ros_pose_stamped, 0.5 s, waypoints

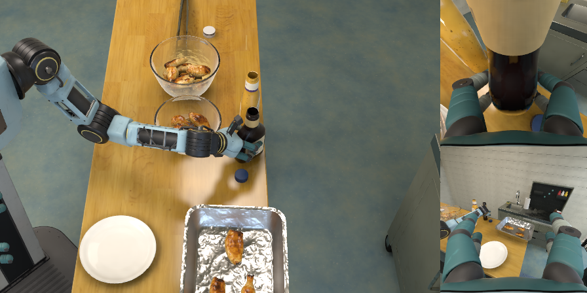R 418 -80 405, 44 90 -7, 90 -42 13, 112, tips 19 -66 131, 19 66 131, -19 66 131, -19 -66 131. L 444 631 66, 12 81 -58, 99 -14 0, 44, tips 19 30 130, 19 -30 131, -19 -30 131, -19 29 131. Camera 1116 -213 1438, -41 45 -79, 71 70 3
right_pose: {position: {x: 0.4181, y: -0.0805, z: 0.4048}, orientation: {x: -0.593, y: -0.429, z: -0.600, w: 0.321}}
right_gripper: {position: 0.1117}
right_thumb: {thumb_x: 0.0186, thumb_y: -0.0658, thumb_z: 0.1312}
right_index: {index_x: 0.0186, index_y: 0.0657, index_z: 0.1312}
right_middle: {middle_x: -0.0186, middle_y: 0.0657, middle_z: 0.1312}
right_ring: {ring_x: -0.0186, ring_y: -0.0657, ring_z: 0.1312}
left_pose: {position: {x: 0.4445, y: 0.6314, z: 0.0655}, orientation: {x: -0.672, y: -0.581, z: -0.346, w: 0.300}}
left_gripper: {position: 0.0437}
left_thumb: {thumb_x: 0.0186, thumb_y: 0.0297, thumb_z: 0.1303}
left_index: {index_x: 0.0186, index_y: -0.0302, index_z: 0.1311}
left_middle: {middle_x: -0.0186, middle_y: -0.0304, middle_z: 0.1311}
left_ring: {ring_x: -0.0186, ring_y: 0.0294, ring_z: 0.1309}

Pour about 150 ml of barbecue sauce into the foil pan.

right_pose: {position: {x: 0.4181, y: -0.0806, z: 0.4047}, orientation: {x: -0.593, y: -0.429, z: -0.601, w: 0.321}}
left_pose: {position: {x: 0.4480, y: 0.6284, z: 0.1158}, orientation: {x: -0.701, y: -0.547, z: -0.346, w: 0.302}}
left_gripper: {position: 0.0287}
left_thumb: {thumb_x: 0.0186, thumb_y: 0.0038, thumb_z: 0.1211}
left_index: {index_x: 0.0186, index_y: 0.0091, index_z: 0.1134}
left_middle: {middle_x: -0.0186, middle_y: 0.0099, middle_z: 0.1134}
left_ring: {ring_x: -0.0186, ring_y: -0.0086, ring_z: 0.1142}
